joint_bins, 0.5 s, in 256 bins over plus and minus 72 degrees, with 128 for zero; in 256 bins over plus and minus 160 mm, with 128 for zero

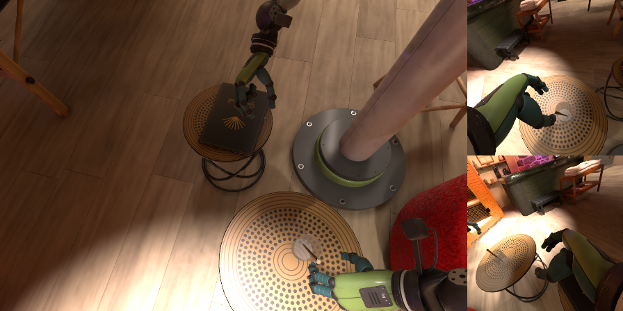R joints 3 23 -29 79 78 -24 -2, 473 -79 678, 0 77 -64, 100 0 0, 45, tips 15 17 124, 23 77 125, 7 77 125, -10 40 66, -22 39 59. L joints 7 32 -14 73 60 -42 -7, 518 309 670, -5 -37 -93, -100 4 3, 55, tips 15 -12 124, 24 -82 125, 6 -82 125, -10 -40 66, -22 -39 59. Camera 668 240 1247, -12 -37 -92, -90 43 -6

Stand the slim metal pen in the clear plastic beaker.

done
